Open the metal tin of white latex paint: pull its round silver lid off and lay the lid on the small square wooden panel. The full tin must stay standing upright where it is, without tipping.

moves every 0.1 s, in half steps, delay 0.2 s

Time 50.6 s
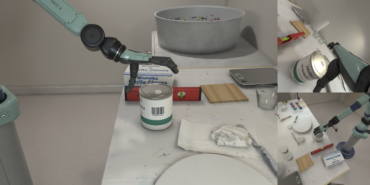C526 R510592442539587469592465517096t515464607i521630607m504630608r488631605l469625583e396492475

R496506505458484486500e526522578
R498508506458484486500
R498510506457484487500
R499508502457486487500
R498510503457488487500
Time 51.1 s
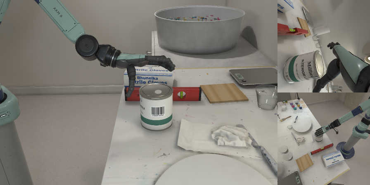C526 R510593443553569450584464540096t515464606i521630607m504630608r488631605l469625583e402496490

R498510503457488487500
R498512503457488487500
R499510502457490487500
R499512502457492487500
R499512502457492487500
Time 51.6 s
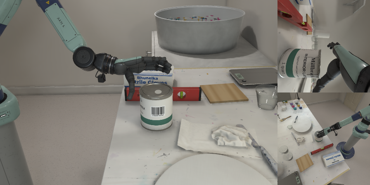C526 R510593442564544437576473558096t515464606i521630607m504630608r488631605l469625583e408504501

R499512502455492486500t500505505i500495505m500495505r500494505l501496505e534558551
R497512500455494486500
R499514502455496486500i500494505r500494505l501495505
R499514502456496485500t500503503i500495504m500495504r500495503l501496504
R499510502464498488500r500497502
